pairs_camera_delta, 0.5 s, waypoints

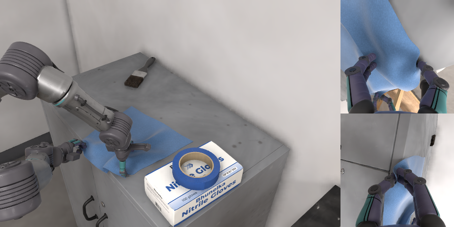R -253 98 931, 31 -7 95, 21 -97 -14, 0, tips 0 -4 98, 8 4 98, -8 4 98. L -114 126 868, 3 53 85, -10 85 -53, 61, tips 0 37 96, 8 -36 97, -8 -36 97. Camera 662, 1 -78 -62

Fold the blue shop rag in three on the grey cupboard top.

R: position x=-9 y=-9 z=+8 rotation rx=+1.2 ry=-0.9 rz=-1.1 thumb thumb_x=+0 thumb_y=+19 thumb_z=-11 index index_x=+0 index_y=-15 index_z=-8 middle middle_x=+0 middle_y=-15 middle_z=-8 | L: position x=-1 y=+2 z=+2 rotation rx=+0.1 ry=+0.3 rz=+0.4 grip=+1 thumb thumb_x=+0 thumb_y=+0 thumb_z=+1 index index_x=+0 index_y=+0 index_z=+0 middle middle_x=+0 middle_y=+0 middle_z=+0
